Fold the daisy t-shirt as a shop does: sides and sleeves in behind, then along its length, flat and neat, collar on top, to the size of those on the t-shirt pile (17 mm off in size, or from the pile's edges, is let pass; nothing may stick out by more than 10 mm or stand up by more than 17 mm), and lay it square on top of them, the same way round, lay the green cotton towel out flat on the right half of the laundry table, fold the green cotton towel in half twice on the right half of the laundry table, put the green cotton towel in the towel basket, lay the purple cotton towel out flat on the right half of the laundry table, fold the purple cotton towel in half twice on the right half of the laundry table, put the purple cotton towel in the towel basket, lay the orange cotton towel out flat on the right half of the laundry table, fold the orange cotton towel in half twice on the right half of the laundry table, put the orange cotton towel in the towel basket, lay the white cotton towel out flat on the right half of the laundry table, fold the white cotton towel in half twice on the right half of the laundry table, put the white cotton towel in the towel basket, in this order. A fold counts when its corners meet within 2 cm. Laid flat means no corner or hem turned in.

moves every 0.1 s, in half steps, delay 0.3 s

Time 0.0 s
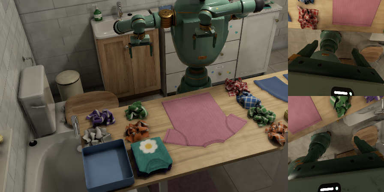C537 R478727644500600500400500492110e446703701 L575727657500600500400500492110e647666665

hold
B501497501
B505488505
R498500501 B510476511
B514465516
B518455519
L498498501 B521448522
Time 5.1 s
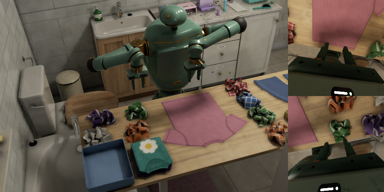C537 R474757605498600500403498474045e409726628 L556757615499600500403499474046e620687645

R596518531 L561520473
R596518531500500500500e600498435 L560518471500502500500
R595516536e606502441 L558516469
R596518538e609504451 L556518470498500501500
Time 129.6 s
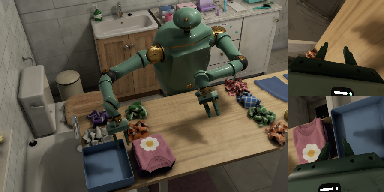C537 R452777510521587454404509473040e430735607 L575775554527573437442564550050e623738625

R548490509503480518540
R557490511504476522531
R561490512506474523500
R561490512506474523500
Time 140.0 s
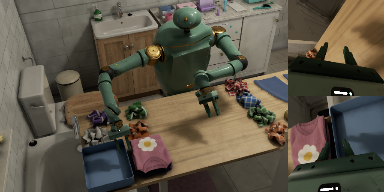C537 R453787509524582448405510472040e428731609 L575775554527573437442564550050e623738625

R504528491
R500524494
R501522496
R501518498
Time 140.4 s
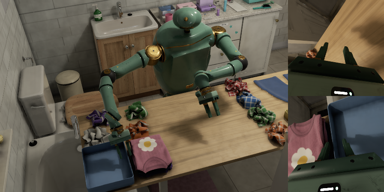C537 R453794506524581447405510472040e430734606 L575775554527573437442564550050e623738625

R504514499
R506508500
R507502502
R507498504
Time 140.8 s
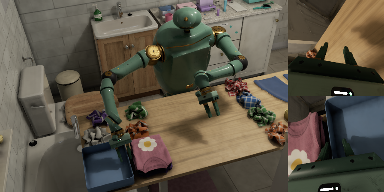C537 R454799505524581447405510472040e431736604 L575775554527573437442564550050e623738625

R505498505
R507498504
R507498502
hold
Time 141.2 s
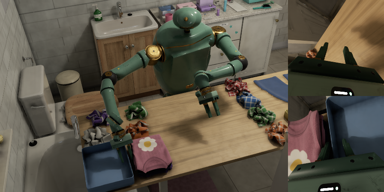C537 R455799505524581447405510472040e432737604 L575775554527573437442564550050e623738625

hold
hold
R496494499
R491492498
R490488493
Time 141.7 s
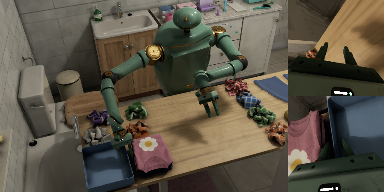C537 R456799506524581447405510472040e431736604 L575775554527573437442564550050e623738625

R491484484498500499500
R502486468
R510488454495500497500
R514492446495500497500
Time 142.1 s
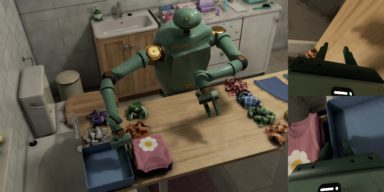C537 R454797504525581447405510472040e432736604 L575775554527573437442564550050e623738625

R511496449495500497500
R512498453
R511498457
R513498459498502501500
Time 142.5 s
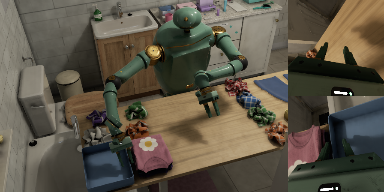C537 R456796494527579445405512471040e437740597 L575775554527573437442564550050e623738625

R514498461
R514500475499500498500
R510500493501498496500
R509500502501498496500
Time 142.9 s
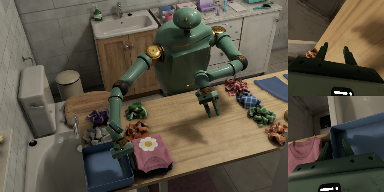C537 R459796485527578444405512471040e448744589 L575775554527573437442564550050e623738625

R509498504
R512498505501500498500
R512498505501500496500
R514498504500498494500
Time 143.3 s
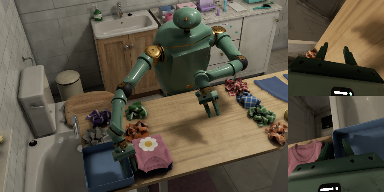C537 R461796483530578445406515470040e454744585 L575775554527573437442564550050e623738625

R509498504
R496498501501500502500
R484494500498502507500e492488502
R478490502496504509500
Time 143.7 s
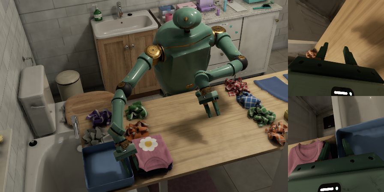C537 R464796484533577445406518470040e453745586 L575775554527573437442564550050e623738625

R476486505498504509500
R482472516
R487460529
R487454537501500502500
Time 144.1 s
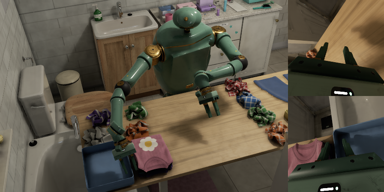C537 R460795484528578444405513471040e451743586 L575775554527573437442564550050e623738625

R489456543505500503500
R492456560514500506500
R493456579522500511500
R492454591524500512500
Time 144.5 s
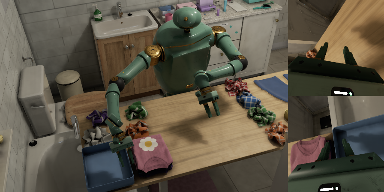C537 R457787490526579444405511472040e443739592 L575775554527573437442564550050e623738625

R494456597524498510500
R498460596522498511500
R501464591519500509500
R500470575516500506500
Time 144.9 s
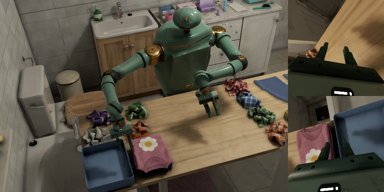C537 R456777507519588456404508474040e434733601 L575775554527573437442564550050e623738625

R499478554511500503500
R500488529507498502500
hold
hold
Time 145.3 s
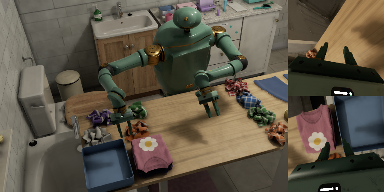C537 R456770524514593466403505475040e427728610 L575775554527573437442564550050e623738625

hold
B499500499
B494498489
B485495472
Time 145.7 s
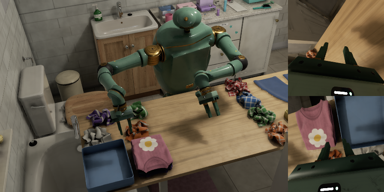C537 R456770526514594468404505474040e426728612 L575775554527573437442564550050e623738625

B476492456
B471491448
B472492450
B479494463
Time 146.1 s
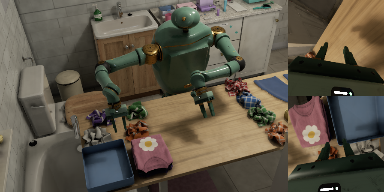C537 R444770534512594468402505479040e421728618 L565776555523573436444564553050e618738624

R506498498 B489496481
hold
hold
hold
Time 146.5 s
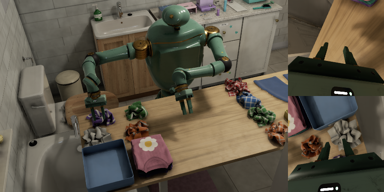C537 R416770556508594466401505492040e404728644 L539775562515573433452565559050e600738623

hold
hold
hold
hold
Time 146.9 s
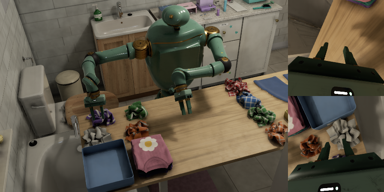C537 R416769556508594466400505492040e403728646 L539775562515573433452564559050e598738623

hold
R510500522504502501496 L514496515503506503500
R523502544508504500500 L531492531505512509500
R535502565511506501500 L550490544508518514500
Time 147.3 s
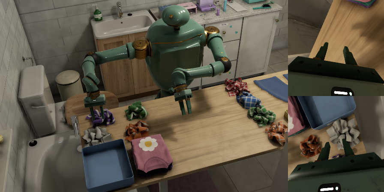C537 R416770556508594466400505492040e403728646 L539775562515573433452564559050e599738623

R541504580515508502500 L559490554511522518500
R542508584517508501500 L560490558513524517500
R540512584519508501500 L560490558514526519500
R540514582519508501500 L561490556514526519500
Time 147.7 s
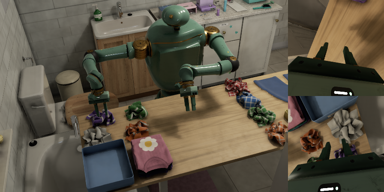C537 R422770566506596472400505496036e401726650 L546774568502576435454558567050e611739625

R539516580519508501500 L561490554514526519500
R543520579517510501500 L561492554516524518500
R545524579515510502500 L561494556518520520500
R545532581513508501500e498496523 L562494559520518521500
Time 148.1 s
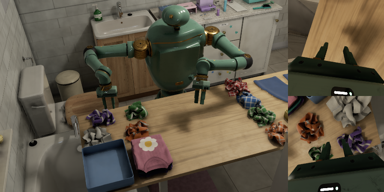C537 R430773583503599484400504503036e400723658 L559772580481581444461545580050e633742634

R545538579513508501500 L560496560524516520500
R539544574511508501500 L558494559524516520500
R534550563511508501500 L552492552524516520500
R526540547508508500500 L540494539519512517500
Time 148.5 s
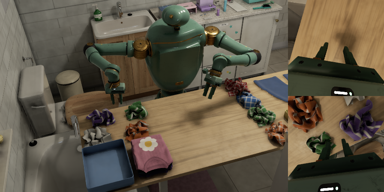C537 R440779600501600493400502509036e399721663 L572771592462583459468529590050e651744649

R517528531506504500500 L525496524514508513500
R507514517504502499500 L512498513
hold
L501500502
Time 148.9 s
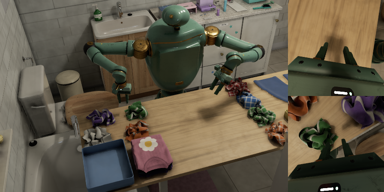C537 R447788612500600499401500515036e399720665 L582770601448582476474511596050e660744662

hold
hold
hold
R498500501
hold
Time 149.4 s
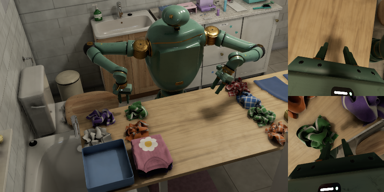C537 R447789613500600500401500516036e399720665 L583769602446582479475509596050e662744664

hold
hold
R496514501
R490532501
R484548502
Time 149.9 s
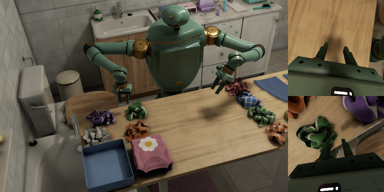C537 R447789613500600500401500516036e399720665 L583769602446582479475509596050e662744664

R483554505
R488548503498500501500
R494536502
R501530502
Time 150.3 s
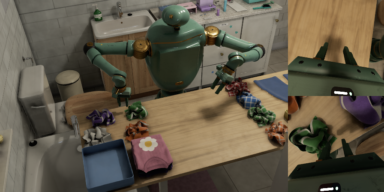C537 R445797613500600501401500516036e399720665 L583769602446582479475509596050e662744664

R502524501
R504516501
R506510498
R504506499
